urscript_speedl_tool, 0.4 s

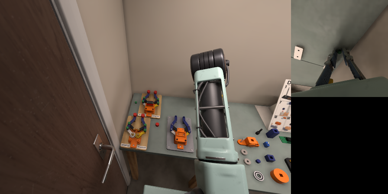R 394 711 629, 18 97 13, -60 0 80, 23. Base. Camera 1537, 0 73 69, 100 0 0

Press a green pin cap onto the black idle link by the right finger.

speedl(in_tool([0.000, 0.000, 0.000, 0.00, 0.00, -0.01]), a=5)
rq_move(238)
set_base([0.000, 0.000, 0.000])
